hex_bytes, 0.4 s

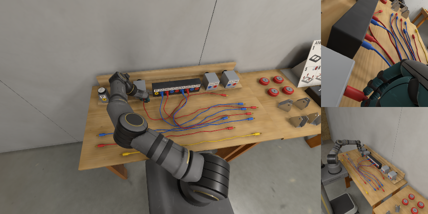R -97 647 505, -3 98 20, 99 7 -16, 5, tips 13 30 105, 21 48 106, 5 48 106. Base. Head -9 55. Camera 1552, 0 82 58, 100 0 0

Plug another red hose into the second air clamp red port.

8027FD7F780C82C864FFF80985E7DC7EC7C27ED7FE7CB7E1800800800800800
